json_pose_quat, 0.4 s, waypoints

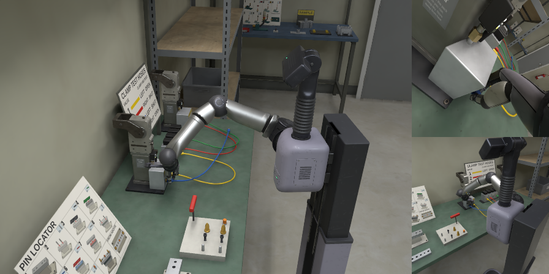R 532 -198 898, 4 -1 -100, -23 -97 0, 8, tips 12 28 104, 20 49 106, 4 48 106, -8 36 47. Base. Camera 462 1238 1893, -5 -88 -48, -100 5 1
{"arm": {"position": [0.532, -0.198, 0.898], "rotation": [0.002, 0.993, -0.116, 0.020], "gripper": 0.008, "thumb": [0.012, 0.028, 0.104], "index": [0.020, 0.049, 0.106], "middle": [0.004, 0.048, 0.106], "ring": [-0.008, 0.036, 0.047]}, "base": [0.000, 0.000, 0.000]}

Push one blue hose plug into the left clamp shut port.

{"arm": {"position": [0.530, -0.199, 0.900], "rotation": [0.003, 0.993, -0.117, 0.020], "gripper": 0.015, "thumb": [0.012, 0.024, 0.104], "index": [0.020, 0.053, 0.106], "middle": [0.005, 0.052, 0.106], "ring": [-0.008, 0.035, 0.047]}}
